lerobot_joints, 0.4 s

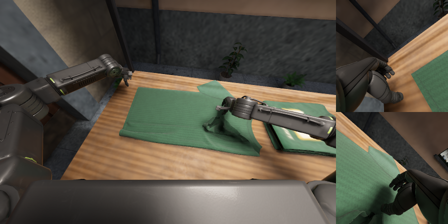R joints 67 72 -92 125 24 -68 89, 479 -304 865, 11 -4 -99, 95 -30 12, 43, tips 13 11 105, 18 67 106, 3 68 105, -10 68 102, -24 69 92. L joints 80 45 -89 84 54 -54 50, 652 235 907, 4 0 -100, -100 0 -4, 44, tips 12 -11 105, 18 -68 105, 3 -68 105, -10 -68 102, -24 -70 92. Torso joints 705. Base. Head 0 56. Camera 125 -1 1363, 56 0 -83, 0 -100 0
{"right_j1.pos": 66.8, "right_j2.pos": 72.3, "right_j3.pos": -92.0, "right_j4.pos": 125.0, "right_j5.pos": 23.8, "right_j6.pos": -67.6, "right_j7.pos": 89.1, "right_grip.pos": 54, "right_thumb_x.pos": 12.5, "right_thumb_y.pos": 11.4, "right_thumb_z.pos": 104.8, "right_index_x.pos": 17.6, "right_index_y.pos": 67.2, "right_index_z.pos": 105.6, "right_middle_x.pos": 3.2, "right_middle_y.pos": 67.6, "right_middle_z.pos": 105.4, "right_ring_x.pos": -10.5, "right_ring_y.pos": 68.0, "right_ring_z.pos": 101.8, "right_little_x.pos": -23.5, "right_little_y.pos": 69.3, "right_little_z.pos": 92.0, "left_j1.pos": 79.6, "left_j2.pos": 45.2, "left_j3.pos": -89.3, "left_j4.pos": 83.7, "left_j5.pos": 54.0, "left_j6.pos": -53.9, "left_j7.pos": 50.1, "left_grip.pos": 55, "left_thumb_x.pos": 12.2, "left_thumb_y.pos": -10.9, "left_thumb_z.pos": 104.7, "left_index_x.pos": 18.0, "left_index_y.pos": -67.6, "left_index_z.pos": 105.2, "left_middle_x.pos": 3.2, "left_middle_y.pos": -67.7, "left_middle_z.pos": 105.4, "left_ring_x.pos": -10.4, "left_ring_y.pos": -68.0, "left_ring_z.pos": 102.3, "left_little_x.pos": -23.7, "left_little_y.pos": -70.1, "left_little_z.pos": 92.1, "t1.pos": 704.7, "forward.pos": 0.0, "left.pos": 0.0, "turn_left.pos": 0.0, "pan.pos": -0.1, "tilt.pos": 56.0}

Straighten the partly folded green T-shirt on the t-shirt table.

{"right_j1.pos": 71.3, "right_j2.pos": 71.1, "right_j3.pos": -91.9, "right_j4.pos": 123.0, "right_j5.pos": 27.5, "right_j6.pos": -67.5, "right_j7.pos": 85.8, "right_grip.pos": 54, "right_thumb_x.pos": 12.7, "right_thumb_y.pos": 11.5, "right_thumb_z.pos": 104.8, "right_index_x.pos": 17.6, "right_index_y.pos": 66.8, "right_index_z.pos": 105.6, "right_middle_x.pos": 3.2, "right_middle_y.pos": 67.1, "right_middle_z.pos": 105.4, "right_ring_x.pos": -10.4, "right_ring_y.pos": 67.5, "right_ring_z.pos": 102.1, "right_little_x.pos": -23.4, "right_little_y.pos": 68.9, "right_little_z.pos": 92.0, "left_j1.pos": 79.7, "left_j2.pos": 45.2, "left_j3.pos": -89.3, "left_j4.pos": 83.8, "left_j5.pos": 54.1, "left_j6.pos": -53.9, "left_j7.pos": 50.1, "left_grip.pos": 55, "left_thumb_x.pos": 12.3, "left_thumb_y.pos": -10.9, "left_thumb_z.pos": 104.7, "left_index_x.pos": 18.0, "left_index_y.pos": -67.8, "left_index_z.pos": 105.2, "left_middle_x.pos": 3.2, "left_middle_y.pos": -67.7, "left_middle_z.pos": 105.4, "left_ring_x.pos": -10.4, "left_ring_y.pos": -68.2, "left_ring_z.pos": 102.3, "left_little_x.pos": -23.6, "left_little_y.pos": -70.2, "left_little_z.pos": 92.1, "t1.pos": 703.9, "forward.pos": 0.1, "left.pos": 0.0, "turn_left.pos": 0.0, "pan.pos": -0.1, "tilt.pos": 56.0}
